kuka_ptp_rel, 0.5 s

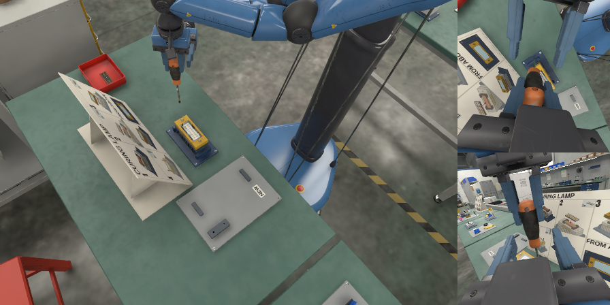R joints 46 -5 88 90 -90 -97, 461 -286 1068, 71 71 0, 71 -71 0, 62. L joints -48 50 50 0 -99 -87, 493 -249 1097, 1 0 -100, -71 71 -1, 31. Torso joints 845. Base. Camera 844 347 1824, -35 -34 -88, -76 65 5

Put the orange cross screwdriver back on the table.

R: PTP_REL {A1 -4.91, A2 -0.20, A3 0.06, A4 0.60, A5 4.87, A6 -0.14}
L: PTP_REL {A1 0.00, A2 0.05, A3 -0.12, A4 0.00, A5 0.05, A6 0.00}
L: GRIP(0.5)
